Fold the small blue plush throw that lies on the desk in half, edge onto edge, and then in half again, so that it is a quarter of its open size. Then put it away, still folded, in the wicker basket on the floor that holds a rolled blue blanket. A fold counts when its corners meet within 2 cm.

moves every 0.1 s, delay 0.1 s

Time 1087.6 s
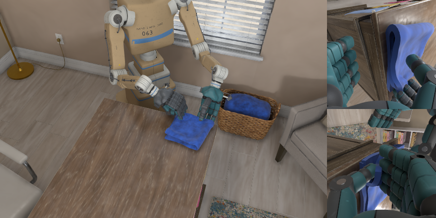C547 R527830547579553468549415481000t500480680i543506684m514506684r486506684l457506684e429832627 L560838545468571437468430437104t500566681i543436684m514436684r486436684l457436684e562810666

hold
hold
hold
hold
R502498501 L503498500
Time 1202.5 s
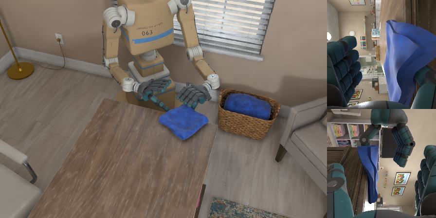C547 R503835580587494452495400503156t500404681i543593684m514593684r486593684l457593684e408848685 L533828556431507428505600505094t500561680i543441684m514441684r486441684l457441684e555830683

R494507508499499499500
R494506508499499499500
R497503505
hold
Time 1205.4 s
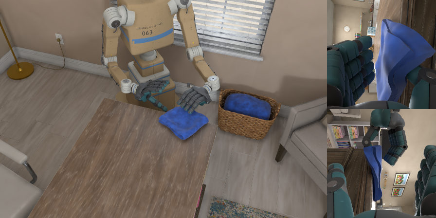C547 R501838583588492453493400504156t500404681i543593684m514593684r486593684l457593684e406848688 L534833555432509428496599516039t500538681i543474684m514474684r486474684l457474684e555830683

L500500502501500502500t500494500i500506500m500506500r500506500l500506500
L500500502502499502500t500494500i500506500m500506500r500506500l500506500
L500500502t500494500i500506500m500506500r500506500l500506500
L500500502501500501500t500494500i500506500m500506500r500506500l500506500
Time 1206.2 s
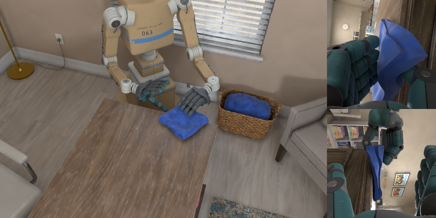C547 R501838583588492453493400504156t500404681i543593684m514593684r486593684l457593684e406848688 L534835556432510428493598520014t500527681i543487684m514487684r486487684l457487684e555830683

L500500502t500494499i500506499m500506499r500506499l500506499
L500499502501500500500t500493499i500507499m500507499r500507499l500507499
L500498502501500500500t500498499i500507499m500507499r500507499l500507499
L501497504t500494498i500503499m500503499r500503499l500503499
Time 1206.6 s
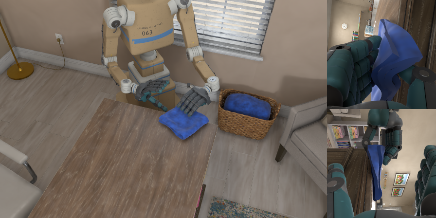C547 R501838583588492453493400504156t500404681i543593684m514593684r486593684l457593684e406848688 L534835556432510428492597521009t500526681i543492684m514492684r486492684l457492684e555830684

L501497506t500486495i500505497m500505497r500505497l500505497
L501498508500501500500t500479492i500508496m500508496r500508496l500508496
L501497509500502501500t500478492
L501497510
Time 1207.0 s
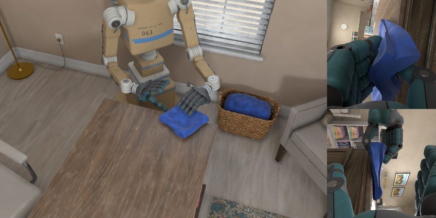C547 R501838583588492453493400504156t500404681i543593684m514593684r486593684l457593684e406848688 L534834559431510429492597522006t500525681i543492684m514492684r486492684l457492684e555831685

L501497509500501500500
L500497508
L500498507500502500500
hold
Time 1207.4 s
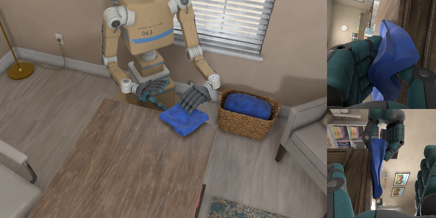C547 R501838583588492453493400504156t500404681i543593684m514593684r486593684l457593684e406848688 L534834562430510430492597522006t500524680i543492684m514492684r486492684l457492684e556832687

hold
hold
L501494499
L502491497
L502489496
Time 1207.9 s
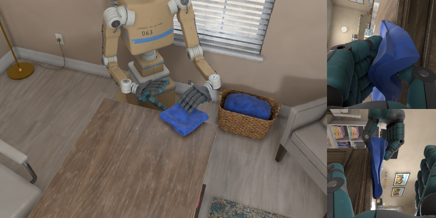C547 R501838583588492453493400504156t500404681i543593684m514593684r486593684l457593684e406848688 L535833561429510430492597522006t500524680i543492684m514492684r486492684l457492684e557831686

L502488495
L503487494
L504487493
L503486493
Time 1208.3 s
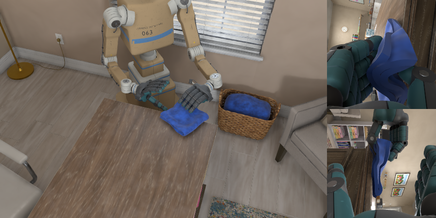C547 R501838583588492453493400504156t500404681i543593684m514593684r486593684l457593684e406848688 L536829558429510430492597522006t500524680i543492684m514492684r486492684l457492684e558828683

L503486494
L503487494
L503488495
L502489496
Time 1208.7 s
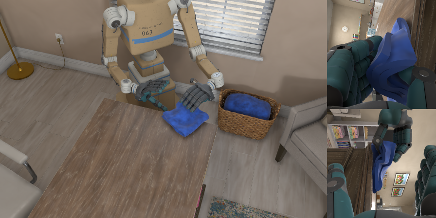C547 R501838583588492453493400504156t500404681i543593684m514593684r486593684l457593684e406848688 L537824555429510430492597522006t500524680i543492684m514492684r486492684l457492684e560825680

L502490497
L501494499
hold
hold
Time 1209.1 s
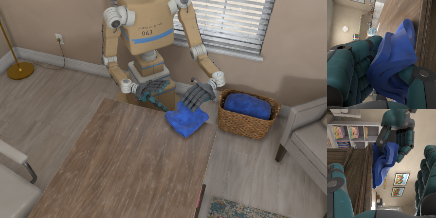C547 R501838583588492453493400504156t500404681i543593684m514593684r486593684l457593684e406848688 L538821553429510430492597522006t500524680i543492684m514492684r486492684l457492684e561824679

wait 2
L500498501
L500497501t500483493i500505497m500505497r500505497l500505497
L500496501t500493497i500494499m500494499r500494499l500494499
L500496501t500503499i500487499m500487499r500487499l500487499
L500496501t500506501i500486500m500486500r500486500l500486500
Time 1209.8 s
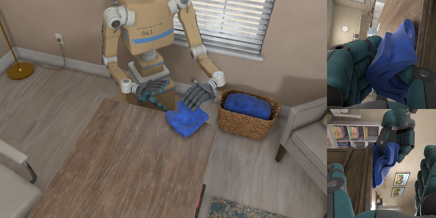C547 R501838583588492453493400504156t500404681i543593684m514593684r486593684l457593684e406848688 L538821553429510430492597522011t500523680i543486683m514486683r486486683l457486683e561824678

L500496501t500508501i500487500m500484500r500484500l500487500
L500496501t500508500m500488500
L500496501t500506500i500495500m500494500r500495500l500495500
Lm500499500
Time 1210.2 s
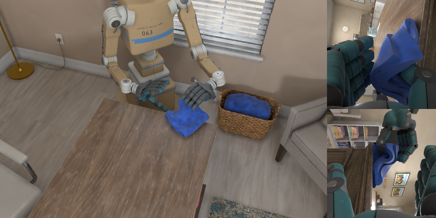C547 R501838583588492453493400504156t500404681i543593684m514593684r486593684l457593684e406848688 L538820553429510430493597522033t500531680i543473683m514473683r486473683l457473683e561823678

L500497501
L500497501
L501498500503499504500
L502499500507498508500t500499500
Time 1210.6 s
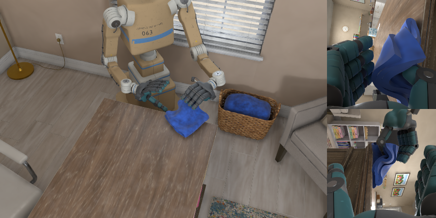C547 R501838583588492453493400504156t500404681i543593684m514593684r486593684l457593684e406848688 L538820552429510430490597524035t500533680i543473683m514473683r486473683l457473683e561823678

L502499499510498511500
L502499499512498512500t500498500
L503500499514498514500t500497500
L504500499515498515500
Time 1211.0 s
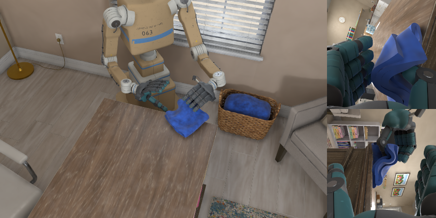C547 R501838583588492453493400504156t500404681i543593684m514593684r486593684l457593684e406848688 L539820551429510430472587541034t500532680i543473683m514473683r486473683l457473683e562822677

L503501499515498515500
L503501499515498515500t500498500
L503502500515497516500t500498500
L503501500514497515500
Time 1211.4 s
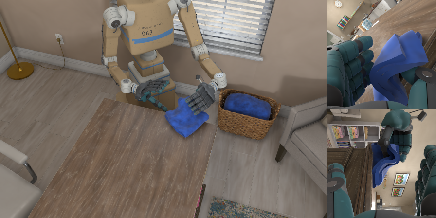C547 R501838583588492453493400504156t500404681i543593684m514593684r486593684l457593684e406848688 L540822550429510430452566558032t500530680i543473683m514473683r486473683l457473683e563821676

L502502501514498514500
L502502501513498513500
L501502501511498511500
L500500501508499509500
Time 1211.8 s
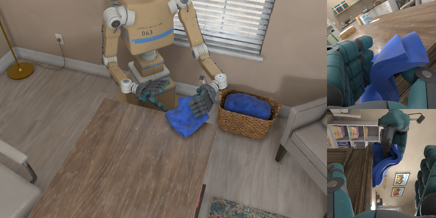C547 R501838583588492453493400504156t500404681i543593684m514593684r486593684l457593684e406848688 L541824550429511430440543567031t500529680i543473683m514473683r486473683l457473683e563820676

L500499501504499505500
hold
L500498502500500500500
hold
Lt500501500
hold
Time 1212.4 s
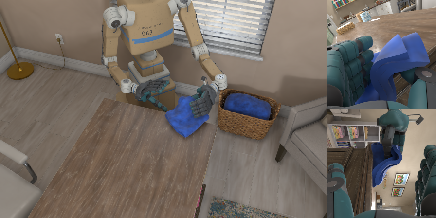C547 R501838583588492453493400504156t500404681i543593684m514593684r486593684l457593684e406848688 L541824550429510430437537569031t500530680i543473683m514473683r486473683l457473683e563820675

Lt500495500i500505500m500505500r500505500l500505500
L499498503t500495500
L498499503
L498500503t500495500i500504500m500504500r500504500l500504500
L498499503501500501500t500495500i500504500m500504500r500504500l500504500
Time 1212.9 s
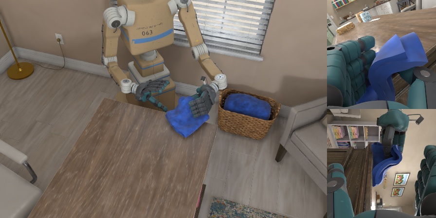C547 R501838583588492453493400504156t500404681i543593684m514593684r486593684l457593684e406848688 L541824550429510430437537569022t500525680i543478683m514478683r486478683l457478683e563821676

L498499504t500495500i500504500m500504500r500504500l500504500
Lt500495500i500504500m500504500r500504500l500504500
L498499503t500495500i500504500m500504500r500504500l500504500
L498498503500500501500t500495500i500504500m500504500r500504500l500504500
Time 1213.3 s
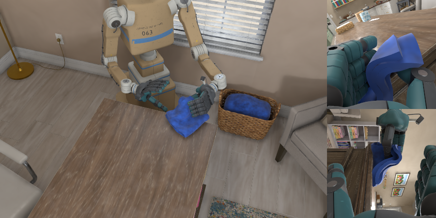C547 R501838583588492453493400504156t500404681i543593684m514593684r486593684l457593684e406848688 L540824551429510430437536569013t500521681i543482683m514482683r486482683l457482683e562822677

L499499503t500494500i500505500m500505500r500505500l500505500
L499498502501500501500t500494499i500505500m500505500r500505500l500505500
Lt500499499i500505500m500505500r500505500l500505500
Lt500499499i500506500m500501500r500506500l500506500
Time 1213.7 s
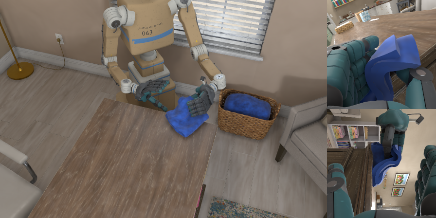C547 R501838583588492453493400504156t500404681i543593684m514593684r486593684l457593684e406848688 L540825551429510430437534569009t500521682i543485684m514485684r486485684l457485684e562822677

L501498501i500507499r500507499l500507499
Li500507499r500507499l500507499
Li500507499r500507499l500507499
Li500507499r500507499l500507499
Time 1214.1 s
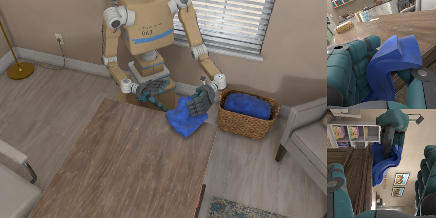C547 R501838583588492453493400504156t500404681i543593684m514593684r486593684l457593684e406848688 L540825551429510430437534569009t500524682i543489685m514489685r486489685l457489685e562822677

Li500507499r500507499l500507499
Li500507499r500507499l500507499
L499498502499500499500t500494498i500503499m500503499r500503499l500503499
L499499503496500496500t500487495i500506497m500506497r500506497l500506497
L499500504494501494500t500480492i500509496m500509496r500509496l500509496
L499500504492501492500t500478491i500510496m500510496r500510496l500510496
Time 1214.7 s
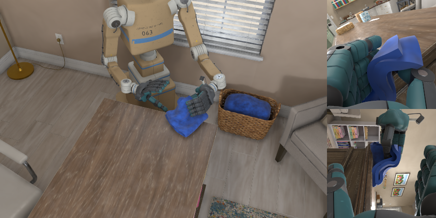C547 R501838583588492453493400504156t500404681i543593684m514593684r486593684l457593684e406848688 L540825552429510430439541568007t500523681i543491684m514491684r486491684l457491684e562823677

L498500504491501491500m500509496
L498501504490502490500
L498501504489502489500
L498501505489502488500
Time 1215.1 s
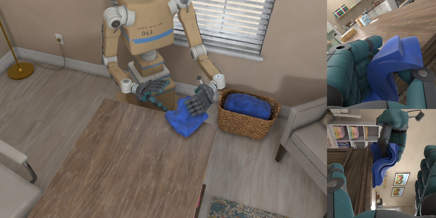C547 R501838583588492453493400504156t500404681i543593684m514593684r486593684l457593684e406848688 L539826553429510430448559561005t500523681i543491684m514491684r486491684l457491684e561824679

L497501506488502488500
L497501506487502488500
L497502505487502487500
L497502505487502487500
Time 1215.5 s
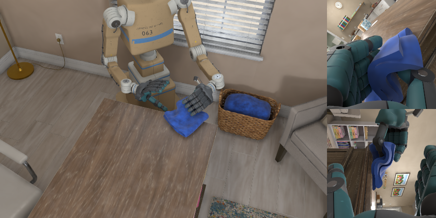C547 R501838583588492453493400504156t500404681i543593684m514593684r486593684l457593684e406848688 L538828555430510430462579549005t500523681i543491684m514491684r486491684l457491684e560826680

L497502506487502487500
L498503506488502487500
L498503506488502487500
L497503506488503487500
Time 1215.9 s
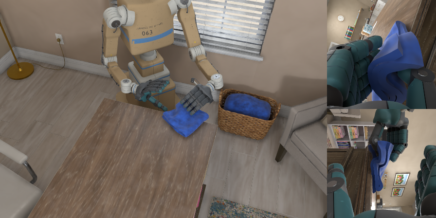C547 R501838583588492453493400504156t500404681i543593684m514593684r486593684l457593684e406848688 L537830557430510430480592533005t500522681i543491684m514491684r486491684l457492684e559828682

L497502506488502488500
L497502505489502489500
L498503505490502489500
L498502505490502490500
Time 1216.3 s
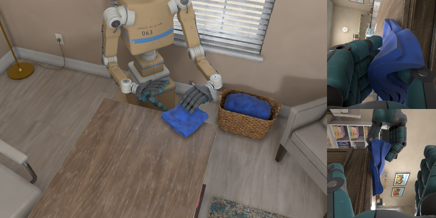C547 R501838583588492453493400504156t500404681i543593684m514593684r486593684l457593684e406848688 L536831558429511430498599517005t500522681i543492684m514491684r486491684l457492684e558829684

L498501505491501492500
L498501504493501493500
L498501503495501494500
L499499502497501497500
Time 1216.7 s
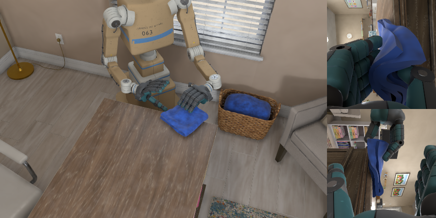C547 R501838583588492453493400504156t500404681i543593684m514593684r486593684l457593684e406848688 L535833559429510430509599505005t500522681i543492684m514491684r486492684l457492684e557831685

hold
hold
hold
R507494498499500498500
R513489495498500497500
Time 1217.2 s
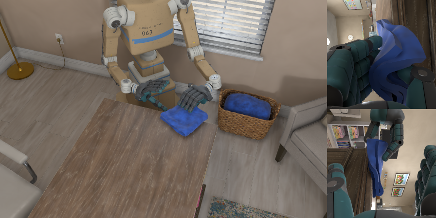C547 R501838583588492453493400504156t500404681i543593684m514593684r486593684l457593684e407848687 L535833560429510430510599505005t500522681i543492684m514491684r486492684l457492684e557830685

R517486493498500496500
R517486492498501496500
R517487492498501496500
R517488492498501497500
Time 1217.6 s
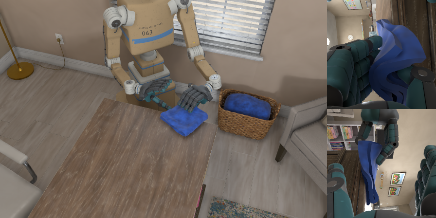C547 R509833579587485452487401507156t500404681i543593684m514593684r486593684l457593684e415849683 L535833559429510430510599505005t500522681i543492684m514491684r486492684l457492684e557830685

R516491489499500498500
R516494487
R516493487
R514491489
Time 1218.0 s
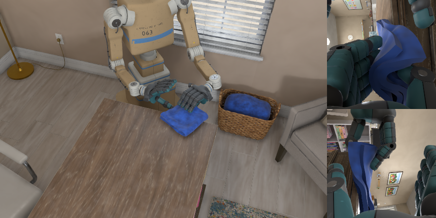C547 R516830573586482453484402509156t500404681i543593684m514593684r486593684l457593684e421850676 L535833559429510430510599505005t500522681i543492684m514491684r486492684l457492684e557831685

R509486495500499500500
R504481501500497500500
R500482504
R500487504500498500500
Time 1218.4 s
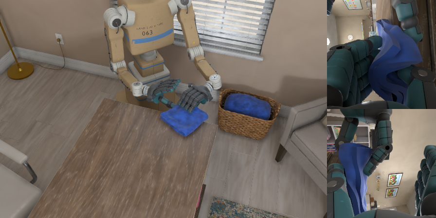C547 R519824571587482455484402508156t500404681i543593684m514593684r486593684l457593684e422849672 L535833560429510430510599505005t500522681i543492684m514491684r486492684l457492684e557831685

R500489505499498500500
R500489505499498500500
R500490504500498500500
R500490504500498500500
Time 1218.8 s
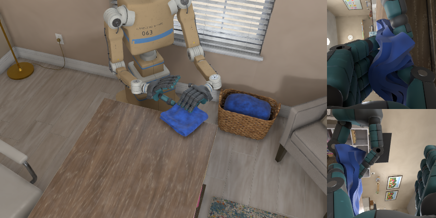C547 R519820573589482457484402508156t500404681i543593684m514593684r486593684l457593684e421849671 L535833560429510430510599505005t500522681i543492684m514491684r486492684l457492684e557831685

R500490505500498500500
R500490505
R500493503499499500500
hold
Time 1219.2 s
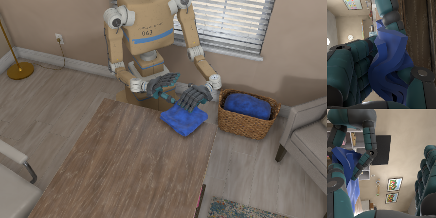C547 R519816574590482459484402507156t500404681i543593684m514593684r486593684l457593684e420849670 L535833560429510430510599505005t500522681i543492684m514491684r486492684l457492684e557831685

hold
Ri500499500m500499500r500499500l500499500
R500499502500500499500t500506500i500494500m500494500r500494500l500494500
R501500502t500512500i500488500m500488500r500488500l500488500
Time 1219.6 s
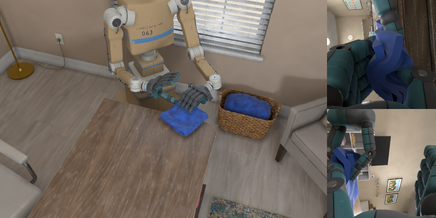C547 R519816574590482460484402508156t500404681i543593684m514593684r486593684l457593684e420849670 L535833560429510430510599505005t500522681i543492684m514491684r486492684l457492684e557831685

R501501502500499499500i500488500m500488500r500488500l500488500
R501501502499499499500t500509499i500489500m500489500r500489500l500489500
R501501502499500499500t500509499i500489500m500489500r500489500l500489500
R501500503499500498500t500510499i500489500m500489500r500489500l500489500
